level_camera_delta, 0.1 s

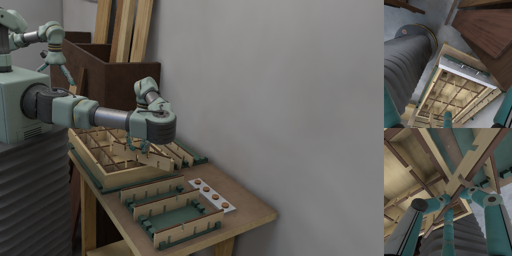R -143 572 1185, -3 99 -10, -43 -11 -90, 23, tips 0 -3 145, 23 15 146, -23 15 147. L -614 450 1577, 0 100 0, 0 0 100, 142, tips 0 109 127, 95 -55 129, -95 -55 129. Base. Camera 715, 4 37 93, 99 -11 0

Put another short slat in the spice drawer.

R493500513500521502496t500513492i498488497m502488497 L500500500t500500500i501499499m499499499 B500500500
